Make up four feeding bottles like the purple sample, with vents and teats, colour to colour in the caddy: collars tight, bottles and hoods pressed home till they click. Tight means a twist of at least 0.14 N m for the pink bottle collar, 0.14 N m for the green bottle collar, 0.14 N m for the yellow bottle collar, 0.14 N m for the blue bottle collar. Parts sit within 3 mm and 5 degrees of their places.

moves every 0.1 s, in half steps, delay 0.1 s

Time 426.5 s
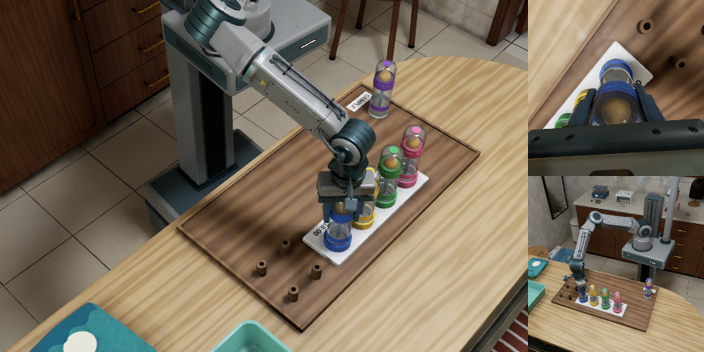C549 R544788470500600500400500494051e477699520

R500494500
hold
hold
hold
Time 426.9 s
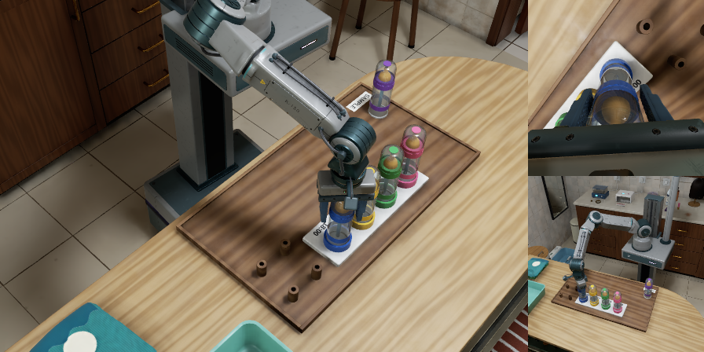C549 R544787470500600500400500494064e477699521

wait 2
R500476500
R500452500
R500430500
R500416500
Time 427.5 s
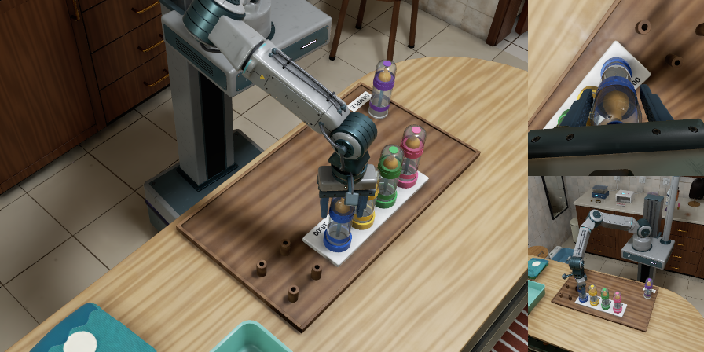C549 R544781470500600500400500494064e477694522

R500410500
R497410506
R492418521
R485426538502500500511
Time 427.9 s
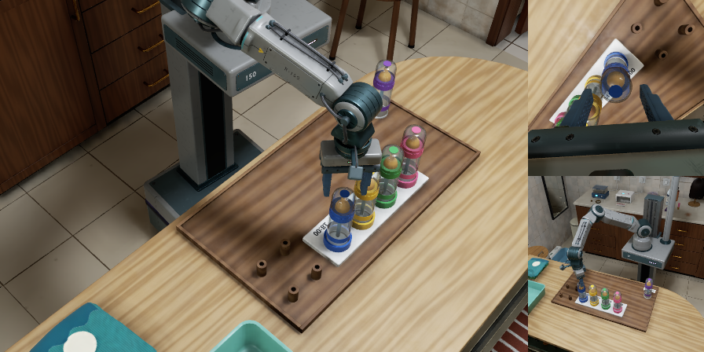C549 R543761471500600499400500494064e475685527

R479446551
R478468555
R484492544
R489508527
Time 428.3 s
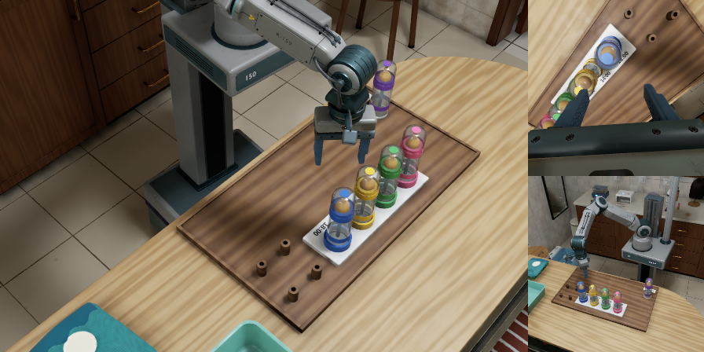C549 R539751482500600500400500494075e469676534

R496512511
hold
hold
hold
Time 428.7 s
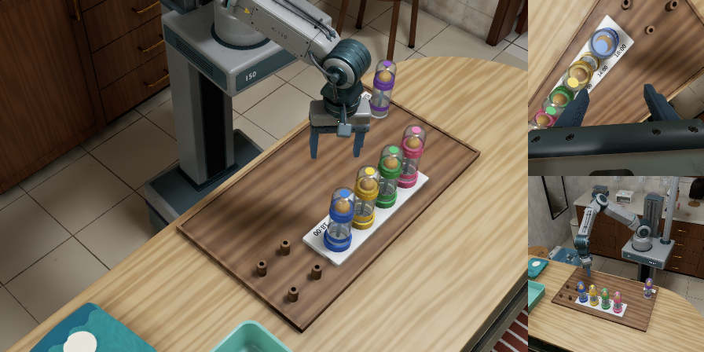C549 R538753484500600500400500494075e468676535

hold
hold
hold
hold
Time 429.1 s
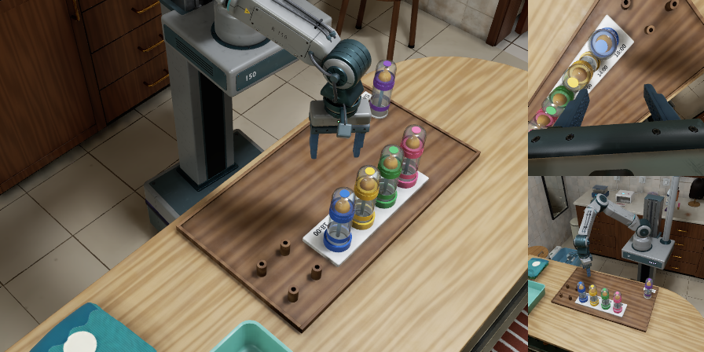C549 R538753484500600500400500494075e468676535

hold
hold
hold
hold
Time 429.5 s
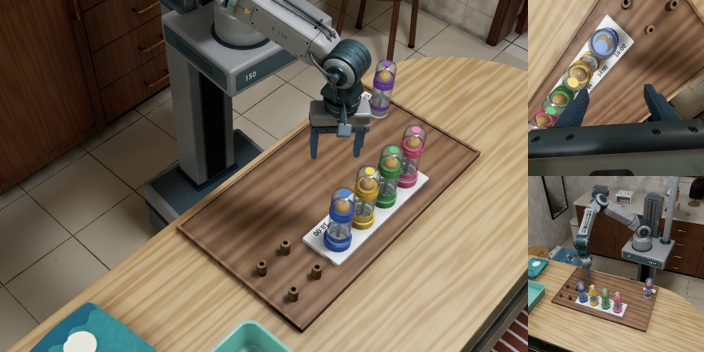C549 R538753484500600500400500494075e468676535

done
